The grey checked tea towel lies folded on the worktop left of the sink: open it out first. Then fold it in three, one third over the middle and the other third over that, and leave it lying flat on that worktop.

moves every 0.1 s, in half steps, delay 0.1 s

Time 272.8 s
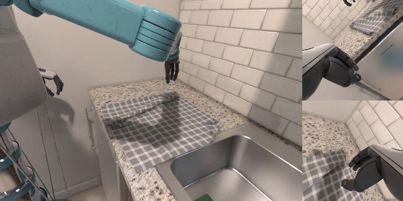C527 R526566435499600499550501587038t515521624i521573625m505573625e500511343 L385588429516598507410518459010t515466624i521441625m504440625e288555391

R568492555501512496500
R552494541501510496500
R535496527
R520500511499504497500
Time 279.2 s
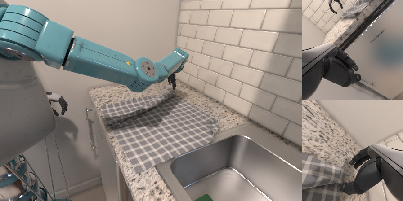C527 R532586466517598513483490598054t515512624i521581625m505581625e492544378 L385617429516598507410518459010t515466624i521441625m504440625e287583392

R500510500497498501500t500506500i500495500m500495500
R500522500496496501500
R500534500493496502500t500502500i500500501m499500500
R498542499493496502500t500507499i500497500m500499499
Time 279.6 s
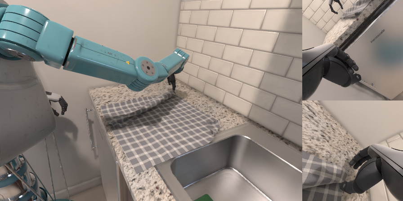C527 R532588466516598512482491598047t515516624i521577625m505578625e491544379 L385617429516598507410518459010t515466624i521441625m504440625e287583392

R498540499493498502500t500501500i500499500m500498500
R501534498t500503500i500496500
R501528498t500498500i499500500
R501522498i499500500
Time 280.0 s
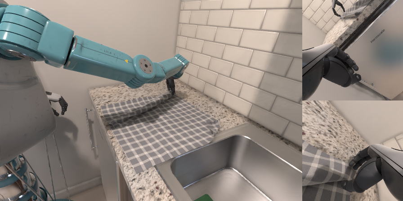C527 R532596466515599508480495598042t515519624i521576625m504576625e489544384 L385617429516598507410518459010t515466624i521441625m504440625e287583392

R500514500i500501500
R500506500500498500500
hold
hold
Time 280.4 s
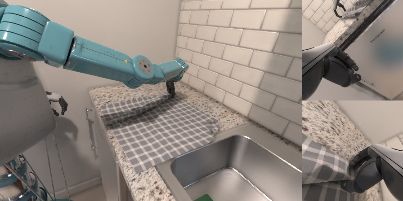C527 R532599465515599508480495598043t515518624i521575625m504576625e488544384 L385617429516598507410518459010t515466624i521441625m504440625e287583392

Rt500502500i500498500m500497500
Rt500504500i500495500m500495500
Rm500495500
Rt500504500i500495500m500495500
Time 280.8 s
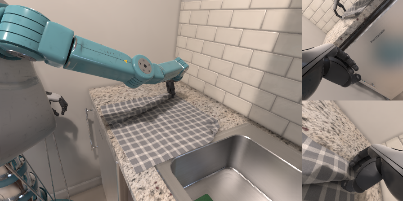C527 R532599465515599508479495598039t515519624i521573625m504573625e488544385 L385617429516598507410518459010t515466624i521441625m504440625e287583392

Rt500503500i500495500m500495500
Rt500503500i500495500m500495500
Rt500503500i500495500m500495500
Rt500503500i500495500m500495500
